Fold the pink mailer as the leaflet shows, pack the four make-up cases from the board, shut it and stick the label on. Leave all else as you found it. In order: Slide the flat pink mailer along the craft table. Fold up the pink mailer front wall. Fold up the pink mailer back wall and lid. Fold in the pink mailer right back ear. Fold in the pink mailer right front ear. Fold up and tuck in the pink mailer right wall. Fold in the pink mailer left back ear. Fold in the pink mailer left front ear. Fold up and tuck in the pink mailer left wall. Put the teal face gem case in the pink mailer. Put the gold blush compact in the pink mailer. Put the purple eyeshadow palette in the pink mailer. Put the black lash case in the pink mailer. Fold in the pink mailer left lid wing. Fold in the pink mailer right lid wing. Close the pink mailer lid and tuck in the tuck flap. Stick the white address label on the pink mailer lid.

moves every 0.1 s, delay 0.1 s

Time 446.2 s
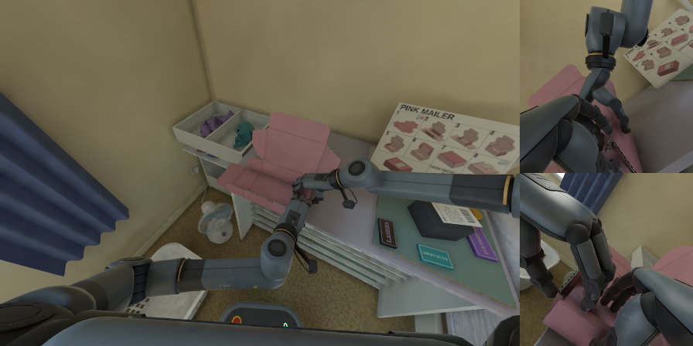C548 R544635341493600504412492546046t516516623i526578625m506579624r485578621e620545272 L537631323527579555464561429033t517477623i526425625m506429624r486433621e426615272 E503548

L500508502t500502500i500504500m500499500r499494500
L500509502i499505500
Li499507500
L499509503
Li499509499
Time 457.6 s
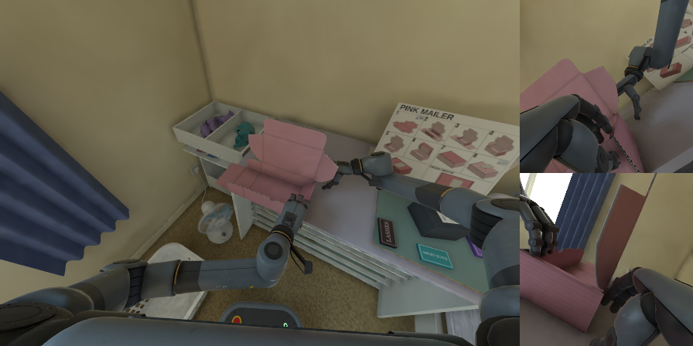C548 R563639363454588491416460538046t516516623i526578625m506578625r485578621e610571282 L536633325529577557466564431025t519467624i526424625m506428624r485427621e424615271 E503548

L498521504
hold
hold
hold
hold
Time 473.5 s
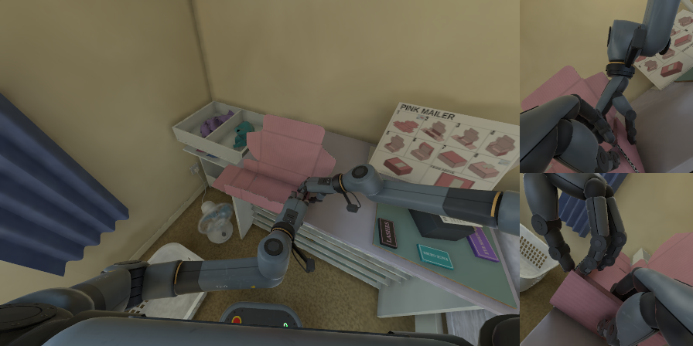C548 R548641342489599505410487543003t516540622i525559624m506561624r486562620e621555269 L536629324527579555465562429016t518468624i525441622m506428624r485427621e424615269 E503548

L498488497t499512500i501488502m500492500r499493500
L499493498t499517500i502482502m500487500r499488500
Lt499520500i502479502m500484500r499485500
L500500500t499515500i501485501m500488500r499488500
Lm500495500r499494500
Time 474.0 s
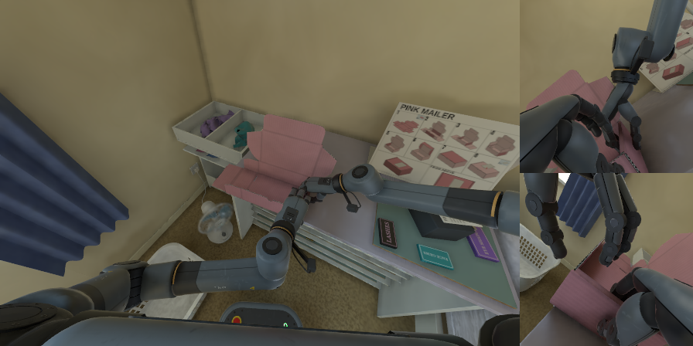C548 R548641342489599505410487543003t516540622i525559624m506561624r486562620e621555269 L535625323527579555465562429054t517487624i527419625m506413625r484413621e424615269 E503548

Lm500501500r500500499
L498498501t500502500i500498500m500502500r500501500
L489487504t500507500i501493500m500495500r500495500e490494504
L480475507t500512500i501488500m500489500r499490500e482490505
L476471509500501500500t500516499i501486500m500484500r499486500e478488505
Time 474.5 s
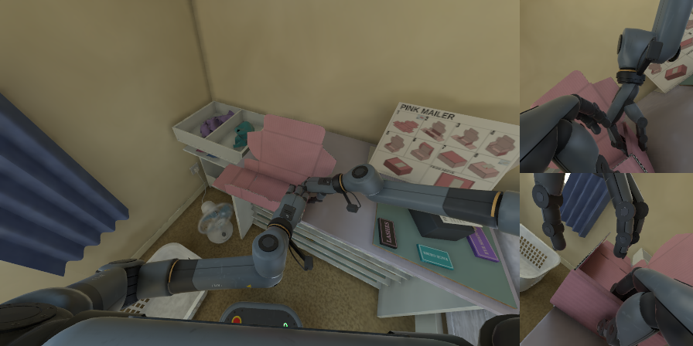C548 R548641342489599505411487543003t516540622i525560624m506561624r486562620e621555269 L532621324527579555465562429071t517496624i528410625m506408625r483407621e422614270 E503548

L476475510500503501500t500514498i501489499m500487500r499491500e476486506
L479485513498508503500i501492498r499494500e471480509
L481493516497512505500r500496500e468472512
Rt506529485m500491495 L482496517496515505500e467466514
L482497516496515505500e468463514
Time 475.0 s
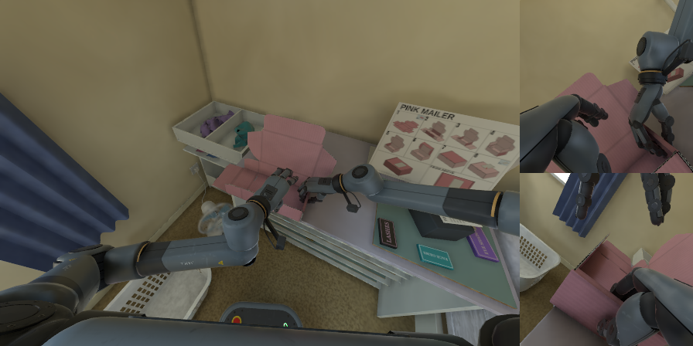C548 R548641342489599505411487543003t516540622i525559624m506561624r486562620e621555269 L520612331530582549453558433096t516512622i529394624m506393625r482393621e408604274 E503548

L483498516496515505500e472460513
L483498517496515506500
L483497517496515506500
L482497516496515505500
L482498516496515505500
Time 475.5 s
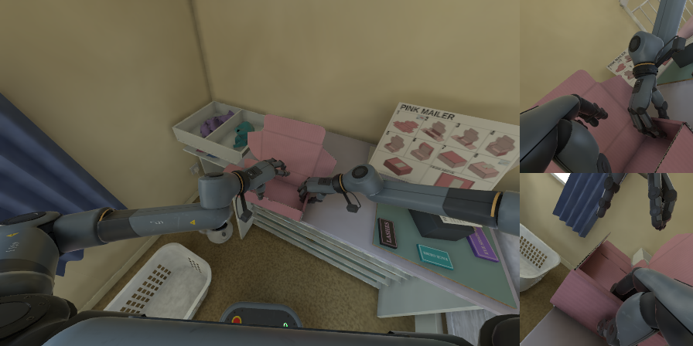C548 R548641342489599505411487543003t516540622i525559624m506561623r486561620e621555269 L511611339533588533429547447096t516513622i529394623m506393625r482393621e394582282 E503548

L483498516496515505500
L484498516496514505500
L484498516496514505500
L489498511496512504500
L492498508497508503500
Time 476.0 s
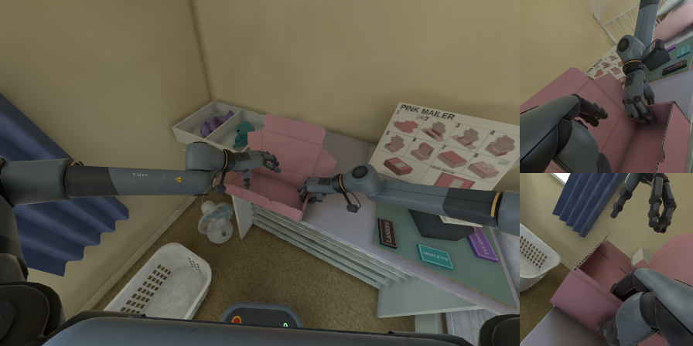C548 R548641342489599505411488543003t516540622i525559624m506561623r486561620e621555269 L502610347532593519414537466096t516513622i529394623m506393625r482393621e391551290 E503548

L496500505497506503500
L500502503497507502500e537440517
L492499509498506503500e548434514
L483495518499507505500e550443509
L480495518498510506500e538467507
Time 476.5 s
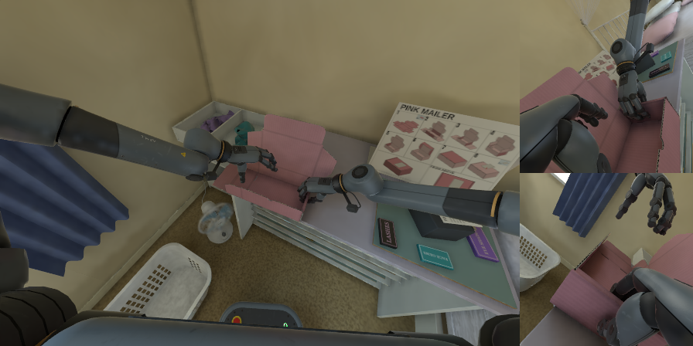C548 R548641342489599505411487543003t516540622i525559624m506561623r486561620e621555269 L498609351531595511408532476096t516513622i529394623m506393625r482393621e407520298 E503548

L486499509497509505500e520488506
Le507498503
hold
hold
hold
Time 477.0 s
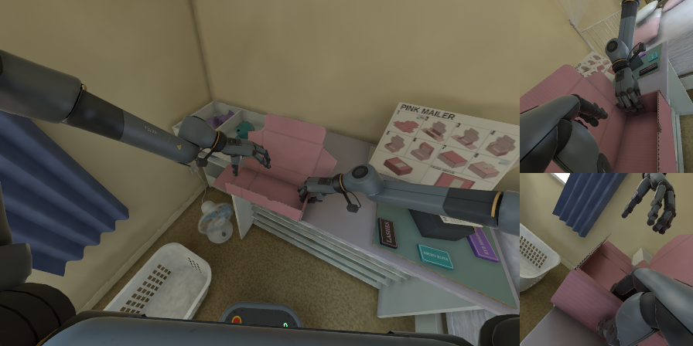C548 R548641342489599505411488543003t516540622i525560624m506560623r486561620e621555269 L494609354526596506405527484096t516513622i529394623m506393625r482393621e417511300 E503548

Rt507528486i499481492r500494498
R503501499
R508501496
R513501494500499500500
R514501493
R514501493
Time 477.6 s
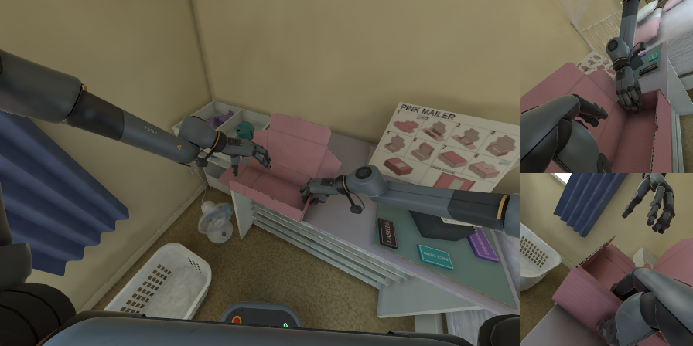C548 R551641341489599505410488542003t517540622i525560624m506560623r486559620e623554267 L494609354526596506405527484096t516513622i529394623m506393625r482393621e417511300 E503548

R514501493500499500500 L500500501
R515501494
R515500494
R515500493500499500500
R514500493
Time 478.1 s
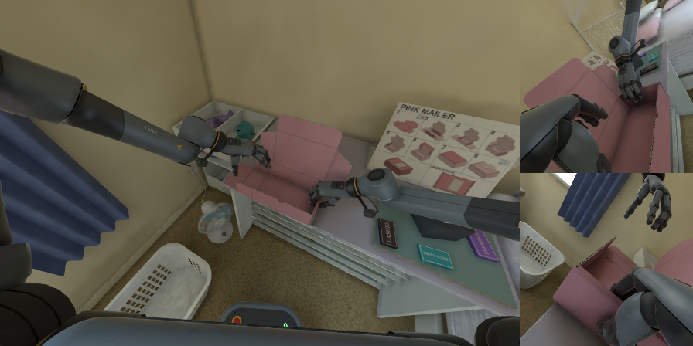C548 R558641337489599505410488541003t518540622i525560624m506560623r486559620e625553261 L494609354526596506405527484096t516513622i529394623m506393625r482393621e417511300 E503548

R514500494
R513500494500499500500
R513500493t504528486i498480491m500492497r500496499
R514500493
R514500493500499500500
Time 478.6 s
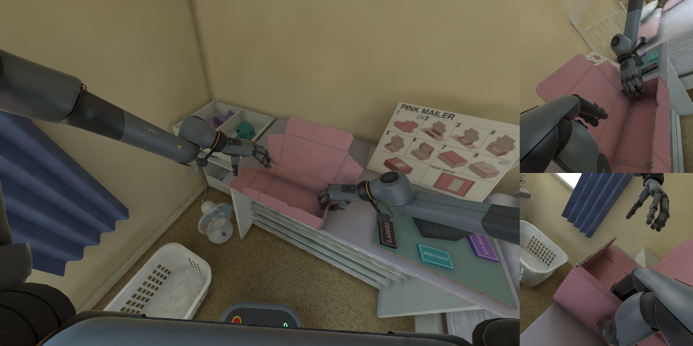C548 R565641333488599505409488540003t518540622i525560624m506560623r486559620e626551256 L494609354526596506405527484096t516513622i529394623m506393625r482393621e417511300 E503548

R513500493
R513500493500499500500
R514500493
R513500494500499500500
R514500494
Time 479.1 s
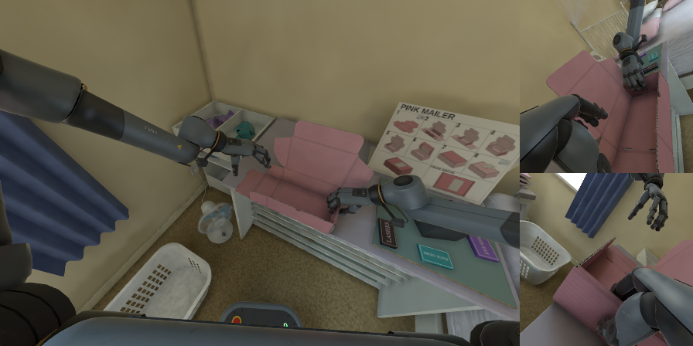C548 R573641329488599504409487539003t517540622i525560624m506560623r486559620e628549251 L494609354526596506405527484096t516513622i529394623m506393625r482393621e417511300 E503548

R514500494500499500500
R514500493
R514500493
R513500493500499500500
R513500494
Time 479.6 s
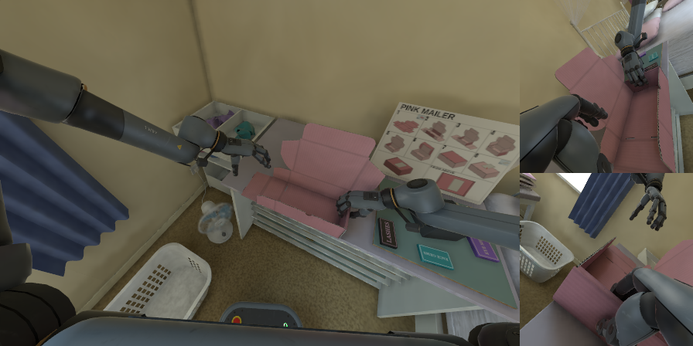C548 R580641326488599504408487537003t517540622i525560624m506560623r486559620e628547248 L494609354526596506405527484096t516513622i529394623m506393625r482393621e417511300 E503548

R514500493500499500500
R514500493
R513500494500499500500
R513500494
R513500493
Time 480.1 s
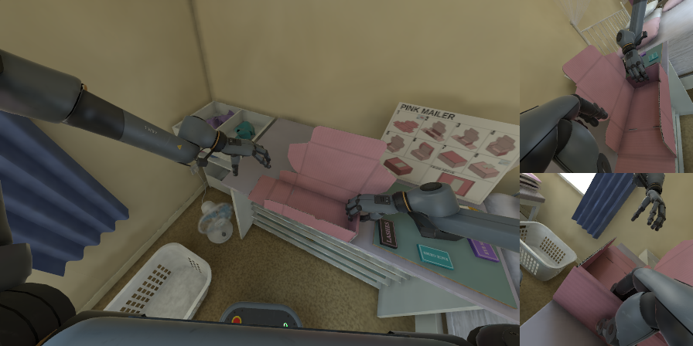C548 R587641323488599504407487535003t517540622i525560624m506560623r486559620e629545245 L494609354526596506405527484096t516513622i529394623m506393625r482393621e417511300 E503548

R511500494500499500500
R506500497
Rt503528486
hold
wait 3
R499499499
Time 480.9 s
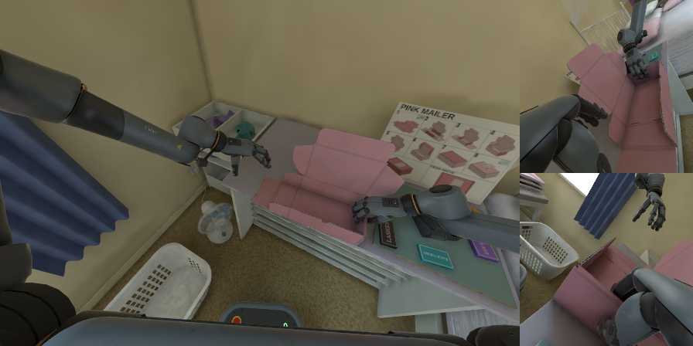C548 R592641320488599504407487535003t517540622i525560624m506560623r486559620e629544243 L494609354526596506405527484096t516513622i529394623m506393625r482393621e417511300 E503548

R499498497
R499498498
hold
hold
hold
R499500499 L499502510500504501500e508504507
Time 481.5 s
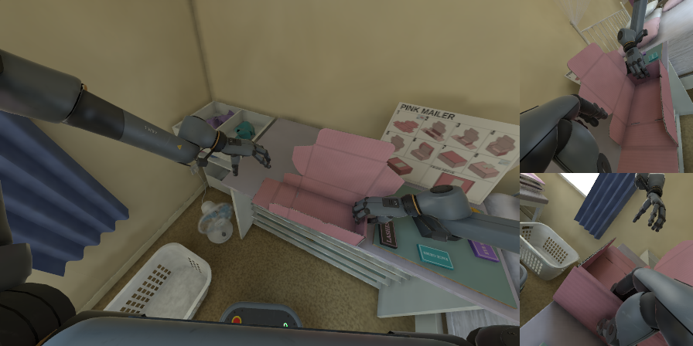C548 R591641320488599504407487535003t517540622i525560624m506560623r486559620e629544243 L494609354526596506405527484096t516513622i529394623m506393625r482393621e417511300 E503548

R498500497500499500500 L497504521500507502500e515509513
R498501497500498500500 L497506525500508502500e517513515
R499501498 L497506525500508502500e516516515
R499500497500499500500 L497505525500508503500e515519515
R498500496500498500500 L497504525500508503500e514521514
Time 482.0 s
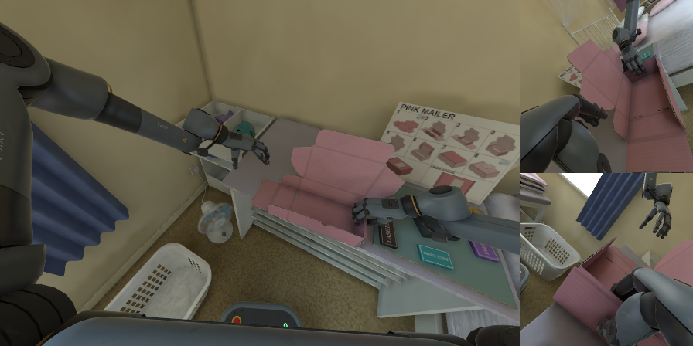C548 R591641319488599504406488533003t517540622i525560624m506560623r486559620e629543242 L493611364524597503403524495096t516513622i529394623m506393625r482393621e424516305 E503548

R498500496 L498504524500508502500e514524514
R498500497 L498504525500508502500e515527513
R499500498500499500500 L497504525500508502500e516531513
R499500498500498500500 L498504522500508502500e515531511
L499502513
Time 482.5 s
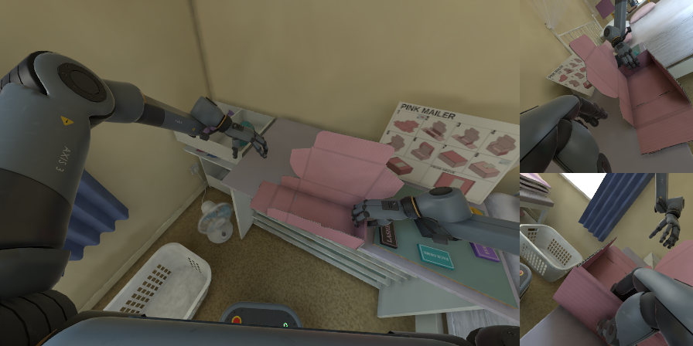C548 R590640317488599504406488531003t517540622i525560624m506560623r486559620e629543242 L491612377520598499402520511096t516513622i529394623m506393625r482393621e432530313 E503548

Rt503527487r500496498 L499501505
hold
hold
Lt500494502i501490496m500489498r499491496
Lt499483502i501493497m500483495r498484493
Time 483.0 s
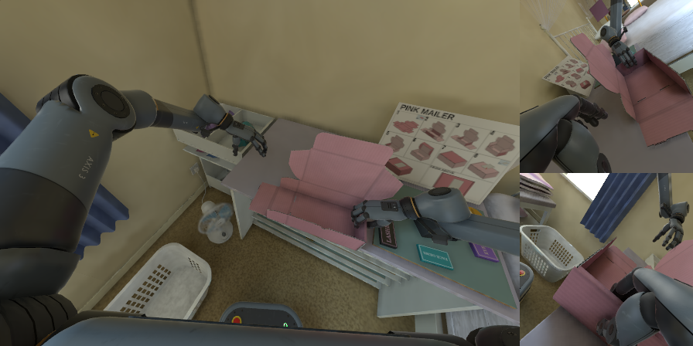C548 R590641317488599503405488530003t517540622i525560624m506559623r486559620e629543242 L491614381519598499403519514096t516513622i529394623m506393625r482393621e434535315 E503548

Lt499473503i501493497m500483494r498484493
Lt499461501i501493496m500484492r498485491
L500499500500501500500t502461495i501493496m500484491r498485490
Lt505460489i501493496m500486491r499486489
Lt508463483i501493496m500490493r499488489
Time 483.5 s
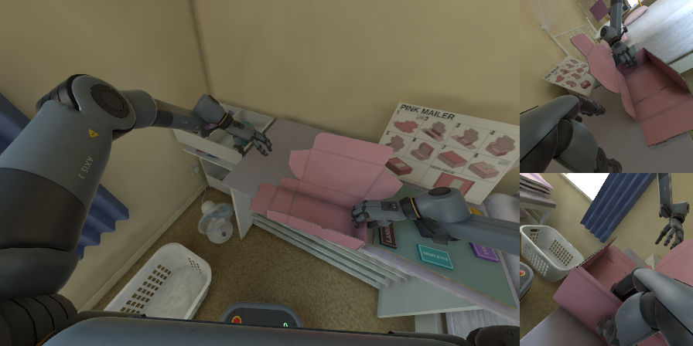C548 R590641317488599503405488530003t517540622i525560624m506559623r486559620e629543242 L491614381519598499403519515079t516471625i530384619m506367615r480369609e435535314 E503548

Lt508468481i501493496m500493496r499492492
Lt507473478i501494495m500495497
Lt505482480i501494496m500496498r500498498
Lt504489485i501494496m500496497
Li501494496m500496497
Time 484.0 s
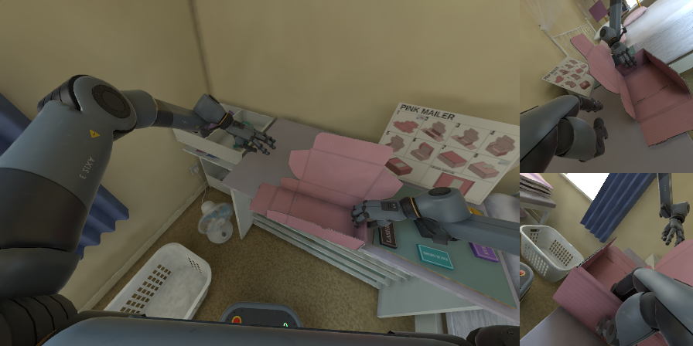C548 R590641317488599503405488530003t517540622i525560624m506559623r486559620e629543242 L491614381519598499403519515041t526422596i531376614m506354607r478356597e435536314 E503548

Lt501498496i501494495m500496496
R499500500 L499500500i501494495m500496497
R498500501 L498500500500499500500i501495495 B500500498
Li501495494m500499499 B500500497
R498500501500499500500 L498500499i501495494 B500500495
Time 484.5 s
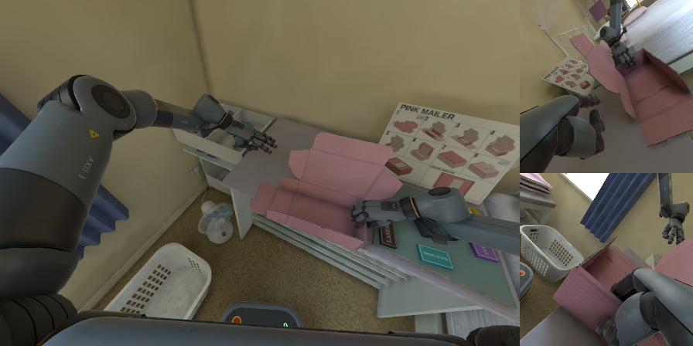C548 R589641317488599503405488530003t517540622i525560624m506559623r486559620e629543242 L491614381518598499403518515044t529417587i532366606m506347602r478356597e434535314 E503548

R498500501 L497500499i501494494 B500500493
R498500502 L495500500500499500500 B500500491
R497500503500499500500t502527487m500493497r499497499 L494500500i501495494 B500500490
R496500504500498500500 L492500499500499500500i501495494 B500500490
R494500505501498500500 L490500498500498500500i501495494 B500500489
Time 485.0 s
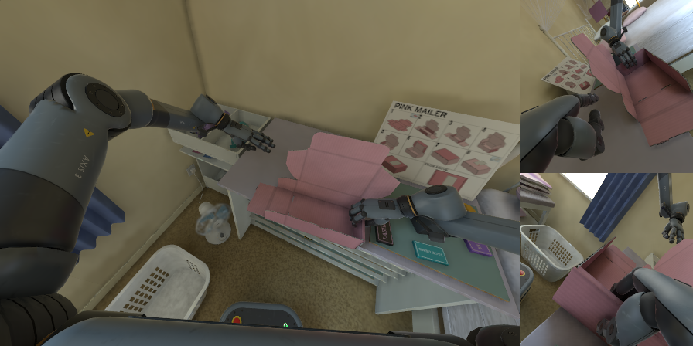C548 R588641318488599503405488529003t516540622i525560624m506560623r486559620e629544243 L488614381519598499403519513046t529417587i533362602m506347602r478356597e433535314 E503548

R492500506501498500500 L488499499500498500500t500500501i501495494 B500500487
R491500507500498500500 L487499498500498500500t500500502i501495494 B500500486
R492500507500498500500 L486500498500497500500t499500503i501495494 B500500485
R491500508500497500500 L485500498500497500500t499501504i500497496 B500500485
R489500508500497500500 L483500498500497500500i500499499 B500500483
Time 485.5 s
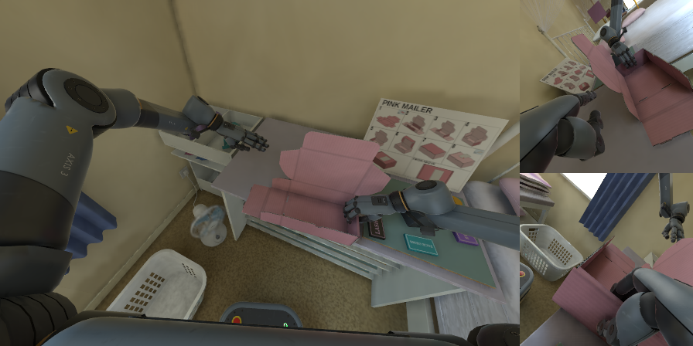C548 R584641321488599503404488525003t516540622i525560624m506560623r486559620e628547247 L482614380519598500402519509049t528417589i533356596m506347602r478356597e428533312 E503548

R488500509500497501500 L482500498500497500500i500501501 B500500482
R488500509500496501500 L481499497500497501500t500500501i500502502 B500500481
R487500509500496500500 L481499496500497501500 B500500480
R486500510500497500500 L480500496500496500500 B500500479
R485500510500496500500 L478500496500496500500 B500500479
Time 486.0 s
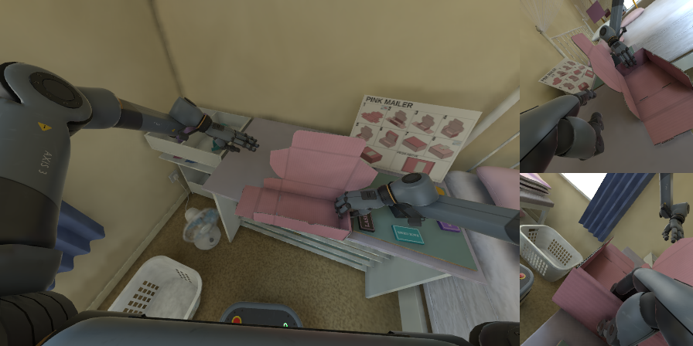C548 R578641326488599502403487518003t516540622i525560624m506560623r486560620e627551252 L472614379518598501402518504049t528418593i533357596m506347602r478356597e421530309 E503548

R484500510500496500500 L476500495500496500500 B500500478
R483500511500496500500 L475500494500496500500e487494492 B500500478
R483500511501496500500t505527487r499495498 L476500493499496500500 B500500477
R482500510500495500500 L476499494499495500500 B500500476
R482500510500495500500r499495498 L475500493500495500500 B500500475
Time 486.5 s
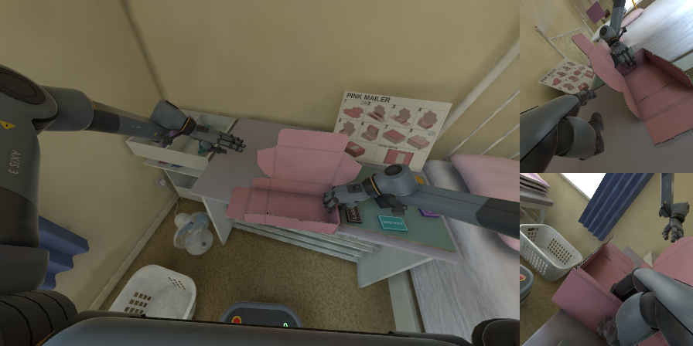C548 R569641332488599501401488511003t516540622i525560624m506560623r486560620e625555260 L460614376518598502402518496049t528418593i533357596m506347602r478356597e413527305 E503548

R481500511500495500500r499496499 L474501492500496500500 B500500475
R481500510500496500500 L474500492500496500500 B500500476
R480500510500495500500 L473500491500495500500 B500500476
R479500510500495500500r499495498 L473500490500495500500e480500484 B500500475
R479500509500495500500 L474500489499495500500e480501483 B500500475
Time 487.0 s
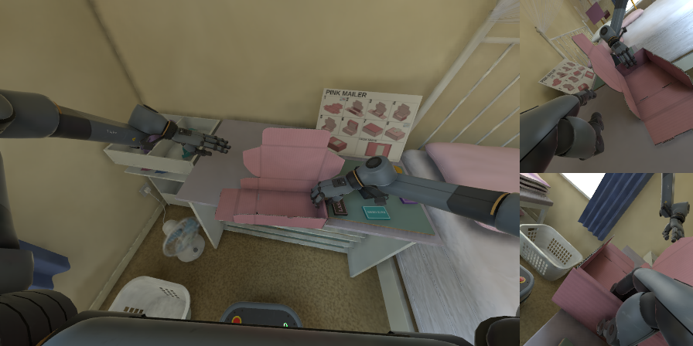C548 R558641338488599500401488502003t516540622i525560624m506560623r486560620e621559269 L446614372518598504403518487049t528418593i533357596m506347602r478356597e404525298 E503548

R479500509501495500500 L474500489499495500500e483501483 B500500475
R478500509501495501500r499496498e489504517 L474500489500495500500e484500483 B500500475
R478500509500495501500r499496499 L474499489500495500500e484500482 B499500475
R478500508500495500500 L475500488500495500500e485500482 B499500476
R478500507500496500500r499496499 L474500487500495500500e486501481 B500500476
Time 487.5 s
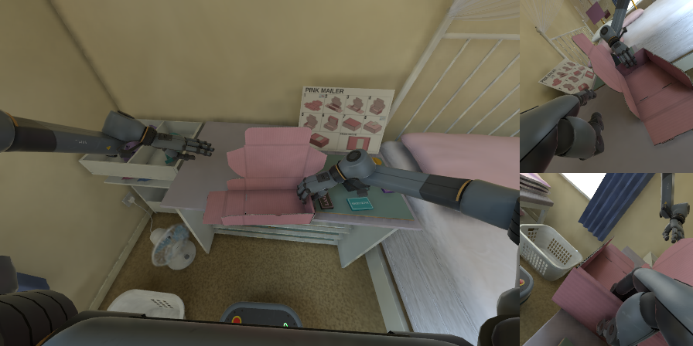C548 R547641343487599499401487492003t516540622i525560624m506560623r486559620e615562278 L431614366518598506404518478049t528418593i533357596m506347602r478356597e394526288 E503548

R478500507500496500500r499496498 L475500487500495500500e487501481 B500500476
R479500507500495500500r499495498 L476500487499495500500e487501481 B500500477
R479500506500495500500r499496498 L477500486499496500500 B500500478
R479500505500495500500 L477500486500496500500 B500500478
R479500505500495500500r499496499 L478500486500495500500 B500500478
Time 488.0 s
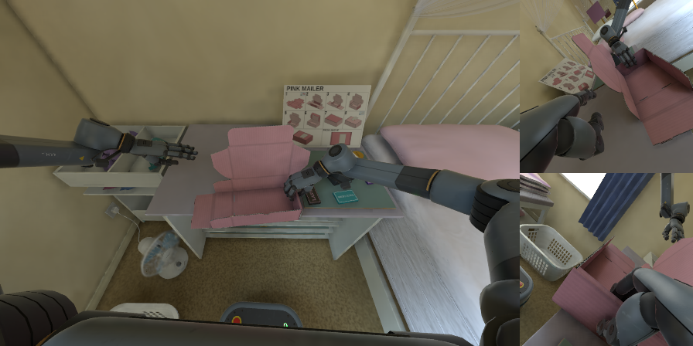C548 R535641347488599498402488484003t516540622i525559624m506560623r486559620e607564287 L418614359517598507407518469049t528418593i533357596m506347602r478356597e387526278 E503548

R480500504500496500500r499497499 L479500487500495500500 B500500479
R481500504501496500500r499496499 L480500487500496500500 B500500480
R481500504501496500500 L480500486500496500500 B500500481
R481500503500496500500 L481500486499496500500 B500500482
R482500502500496500500 L482500486499496500500 B500500483
